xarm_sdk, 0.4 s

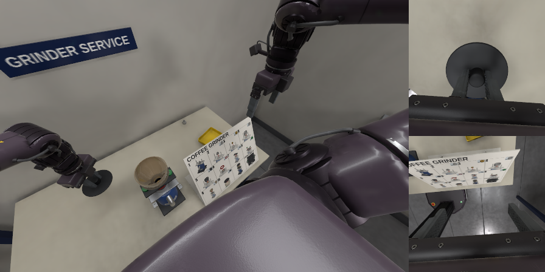R 284 -426 464, 0 0 -100, 0 -100 0, 110. L 559 172 201, -1 0 -100, 76 -65 -1, 26. Base. Camera 116 -48 751, 50 -39 -77, -62 -79 0
right.set_servo_cartesian([284.1, -425.7, 463.9, -179.9, 0.1, 0.0])
right.set_gripper_position(850)
left.set_servo_cartesian([559.2, 172.2, 200.5, -179.5, 0.3, 49.7])
left.set_gripper_position(203)
base.move(0.0, 0.0, 0.0)

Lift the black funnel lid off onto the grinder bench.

right.set_servo_cartesian([283.7, -426.5, 463.8, -179.9, 0.1, 0.0])
left.set_servo_cartesian([583.6, 201.6, 92.1, -179.8, 0.0, 49.7])
left.set_gripper_position(0)
base.move(0.0, -0.1, 0.0)
